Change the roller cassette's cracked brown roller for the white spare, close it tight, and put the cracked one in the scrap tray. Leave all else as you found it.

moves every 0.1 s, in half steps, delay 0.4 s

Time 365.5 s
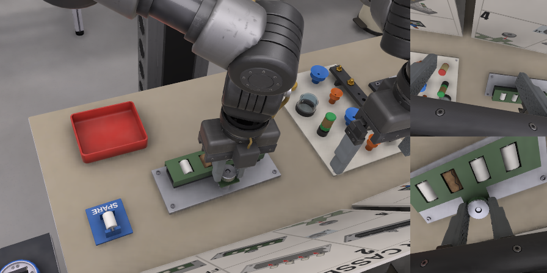C552 R526649344500600500593500537028e471557353 L573617334500600500406500467110e576584409

R498500499500386500500
R498500499500388500500
R498500499500388500500 L500500500
R498500499499388502500
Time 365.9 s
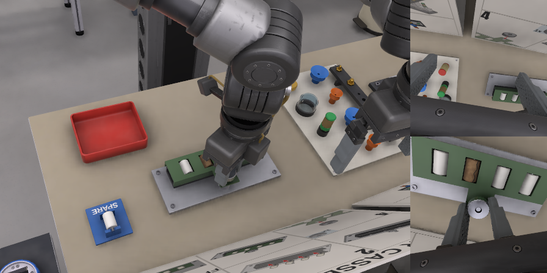C552 R526649344500600500547500588028e473552351 L573617334500600500406500467110e576584409

R498500499499386502500e518466498
R499500497500388500500
R499500497500388500500
R499500497500386500500
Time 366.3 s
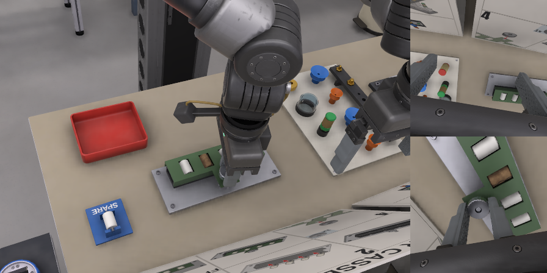C552 R526649344500600500467500594028e475546351 L573617334500600500406500467110e576584409

R499500497498388499500
R499500497498388499500e513486500
R499500497498388499500e500494500
R501500498498386499500e498506499
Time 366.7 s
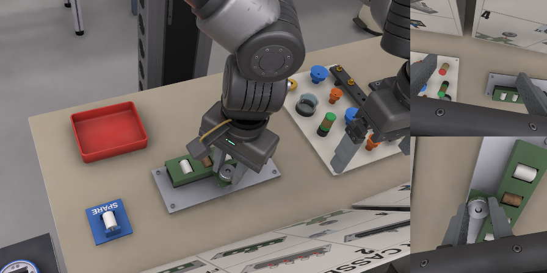C552 R526649344500600501405500532028e478540350 L573617334500600500406500467110e576585409

R501500498498386499500
R501500498498388499500e500500500
R501500498498386499500e498504499
R501500498500388500500e494508500
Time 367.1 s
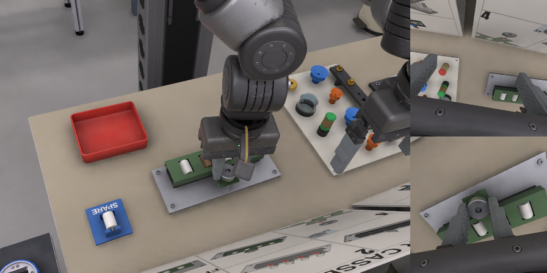C552 R526649344500600500407500462028e479539350 L573617334500600500406500467110e576585409

R501500498500388500500
R501500498500388500500e502498501
R501500498500388500500e496500501
R501500498500388500500e502496501
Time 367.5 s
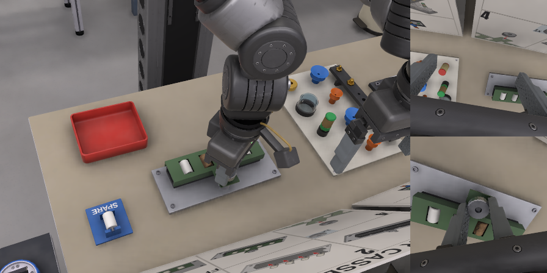C552 R526649344500600500464500407028e479539350 L573617334500600500406500467110e576584409

R500500500500388500500e502496501
R502500501500386500500
R502500501500394500515
R500500500500432500508
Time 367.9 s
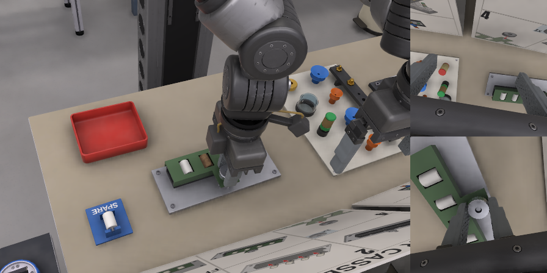C552 R526649344500600500552500415028e480538351 L573617334500600500406500467110e576584409

hold
R500498500
R500498500500508500500
R500500500500546500500
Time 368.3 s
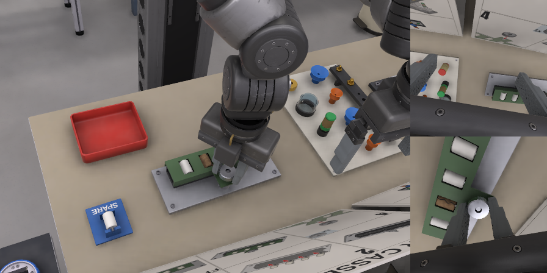C552 R526649344500600500593500464033e482536351 L573617334500600500406500467110e576584409

R499500502500586500500
R499500502500608500500
R500500500500614500500
R500502500500614500500
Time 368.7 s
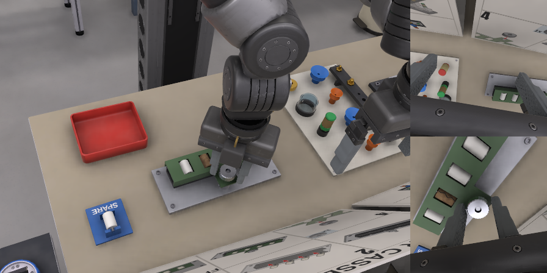C552 R526648344500600500593500464036e482536351 L573617334500600500406500467110e576584409

R500500500500612500500
R500500500500612500500
R500500500500612500500
R499500502500614500500
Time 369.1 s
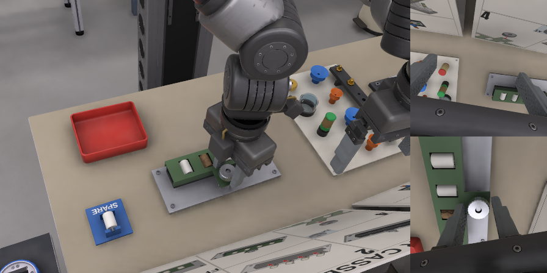C552 R526648344500600500542500409036e477542350 L573617334500600500406500467110e576584409

R500500500500612500500
R500500500499614502500
R500500500499612502500
R500500500500610500500
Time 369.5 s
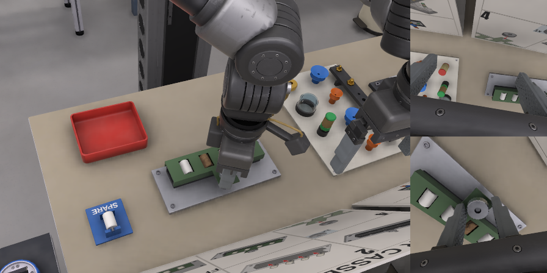C552 R526648344500600501463501407036e473549351 L573617334500600500406500467110e576584409

R499500502500612500500e495512502
R500500500500612500500
R502500501500614500500e500498500
R499500502500614500500e503496499
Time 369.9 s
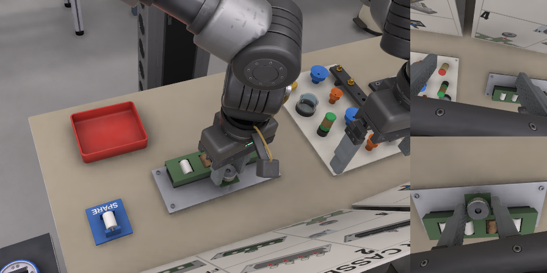C552 R526648344500600500407500463036e471555352 L573617334500600500406500467110e576584409

R500498500499614502500e504494499
R500500500500612500500e502504501
R500500500500612500500e500502500
R500500500500612500500e503498499
